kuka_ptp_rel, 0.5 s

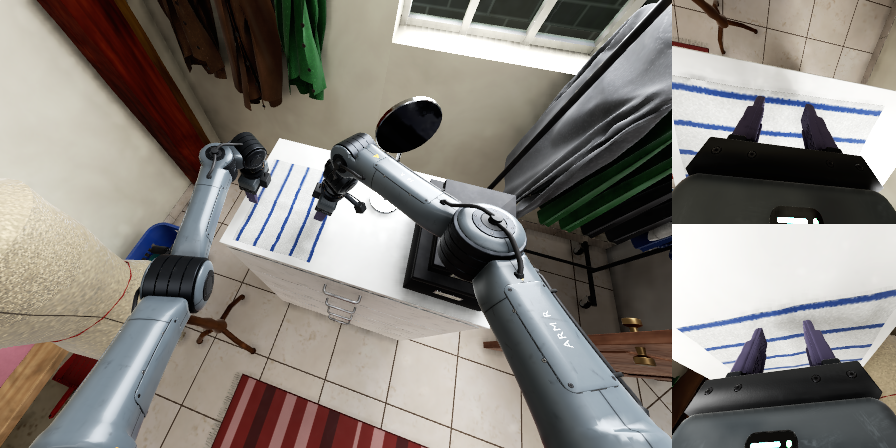R joints 77 0 -89 45 -65 -3 60, 619 42 1062, 12 27 -96, -95 31 -3, 52. L joints 54 6 -11 39 -47 -87 -59, 687 253 1059, 9 18 -98, 95 -31 3, 53. Torso joints 620. Base. Head 0 63. Camera 223 0 1733, 46 0 -89, 0 -100 0

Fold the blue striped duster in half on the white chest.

R: PTP_REL {A1 0.00, A2 -2.12, A3 -0.75, A4 -4.97, A5 0.31, A6 2.43, A7 -2.46}
L: PTP_REL {A1 1.72, A2 -0.24, A3 -2.07, A4 -3.71, A5 2.84, A6 1.77, A7 -1.59}
